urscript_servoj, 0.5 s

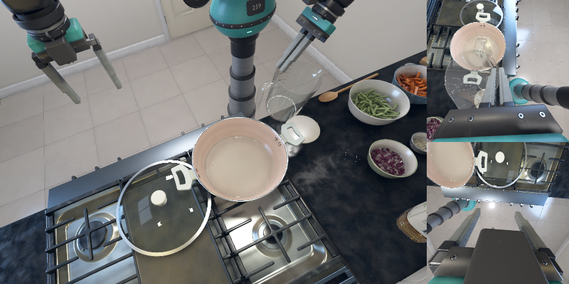R joints -1 117 7 73 115 -104 -12, 297 -514 392, -1 0 -100, 0 -100 0, 80. L joints 90 38 -77 118 -77 63 -1, 336 -60 295, 0 -62 -78, -99 -12 10, 5. Torso joints 380. Camera 733 -397 720, -52 14 -84, 40 91 -9
servoj([-0.0108, 2.0409, 0.1279, 1.2827, 2.0016, -1.8067, -0.2040]) # right
rq_move(0) # right
servoj([1.5728, 0.6687, -1.3511, 2.0681, -1.3504, 1.0977, -0.0219]) # left
rq_move(239) # left
set_torso([0.380])

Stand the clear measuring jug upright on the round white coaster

servoj([-0.0119, 2.0417, 0.1285, 1.2815, 2.0012, -1.8064, -0.2049]) # right
servoj([1.4556, 0.9894, -1.3915, 2.2153, -1.4145, 1.0769, -0.3954]) # left
rq_move(255) # left
